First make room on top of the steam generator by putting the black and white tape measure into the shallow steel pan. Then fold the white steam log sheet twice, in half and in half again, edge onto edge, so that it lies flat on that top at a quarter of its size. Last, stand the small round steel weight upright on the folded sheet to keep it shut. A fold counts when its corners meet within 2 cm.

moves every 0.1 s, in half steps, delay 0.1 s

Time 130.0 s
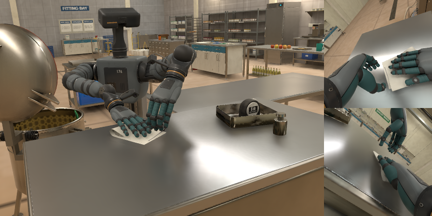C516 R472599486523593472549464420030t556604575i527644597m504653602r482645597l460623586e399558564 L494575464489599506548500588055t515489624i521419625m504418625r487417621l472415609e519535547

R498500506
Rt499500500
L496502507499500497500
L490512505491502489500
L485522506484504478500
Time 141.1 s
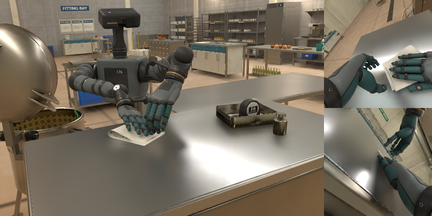C516 R472599484499590456550462422030t556604574i527644597m504653602r482645597l460623586e406559564 L493575460491599504553501585065t515493625i521413626m504413625r487412621l473412609e513538543

Rt498500500
Rt502499500
Rt501500500
L499502510500496506500t500502500i500499500m500498500r500498500l500497499
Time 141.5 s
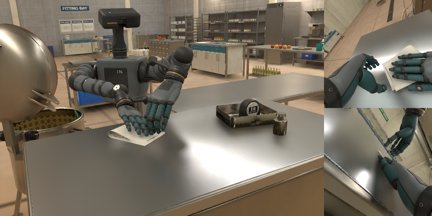C516 R472599484499590456550462422030t555604574i527644597m504653602r482645597l460623586e406559564 L493575460491599504553501585065t515493625i521413626m504413625r487412621l473412609e513538543

L502508511498486518500
L507512511497480527500r500499500
Rt501500500 L507514511499478529500
L503512510499478529500
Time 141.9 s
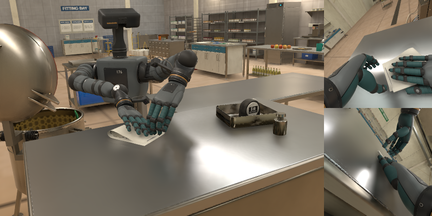C516 R473599484499590456550462422029t556604574i527644597m504653602r482645597l460623586e406559564 L494577461476597501543509590068t515495625i521412626m504411625r487411621l473410609e524540548

L503512510499478529500
L501514509498482525500
Rt498500501 L499516508499488515500
L497516509499494508500
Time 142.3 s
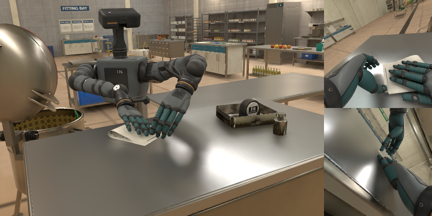C516 R473599484499590456550462422030t557604574i527644597m504653602r482645597l460623586e406559564 L494580461458591495526517595068t515495625i521412626m504411625r487411621l473409609e532544552

L495516509
R497490508502500494500 L496512507
R501476511508496482500t501500500 L496510505501500498500
R497464516513492475500 Lt499501499
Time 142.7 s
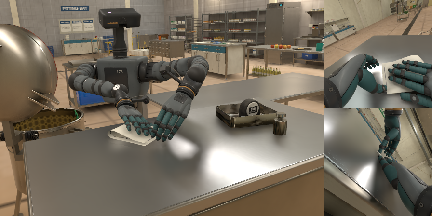C516 R473597484503590458549462422030t555604575i527644597m504653602r482645597l460623586e404558564 L494582462455589494524518595067t516494625i521412626m504411625r487411621l473409609e532545553

R489460521513492475500
R476464534511492479500t499500500
R461470546507492485500
R449478552503494492500 L497508508
